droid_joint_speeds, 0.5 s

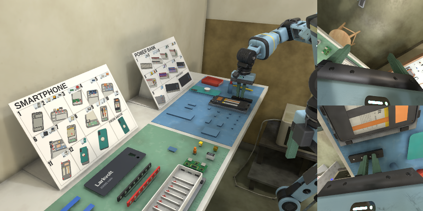R joints 50 86 -54 127 -108 73 -26, 319 -405 851, 0 0 -100, 94 -35 0, 12. L joints 124 93 -90 138 -80 99 -119, 290 389 1041, 0 0 -100, -25 97 0, 110. Torso joints 454. Base. Camera 530 855 1418, 15 -87 -46, -98 -17 0

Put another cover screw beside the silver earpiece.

[0.00, -0.01, 0.00, -0.01, 0.00, 0.00, -0.01, 0.89, 0.00, 0.00, 0.00, 0.00, 0.00, 0.00, 0.00, 0.00, 0.000, 0.000, 0.000, 0.000]
